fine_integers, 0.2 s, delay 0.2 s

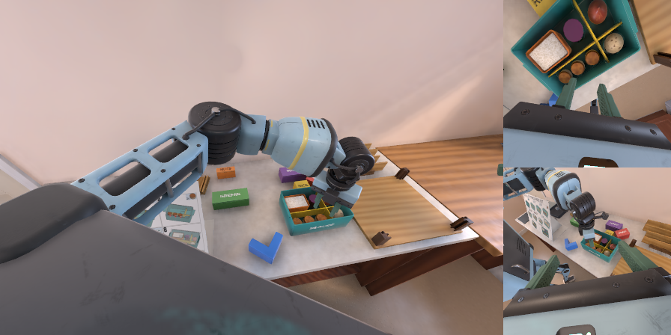R 391 -295 1244, 23 83 -50, 97 -26 0, 110. L 453 -76 994, 0 0 -100, -28 -96 0, 40. Base. Camera 93 30 1445, 68 26 -68, 36 -93 0
39109,-29499,124445,-18224,-13994,-10549,11000,45335,-7606,99393,31083,-4522,56,4026,0,0,0

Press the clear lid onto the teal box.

39103,-29469,124452,-18231,-13999,-10543,11000,45328,-7587,99402,31087,-4522,50,4026,-3153,5283,-287
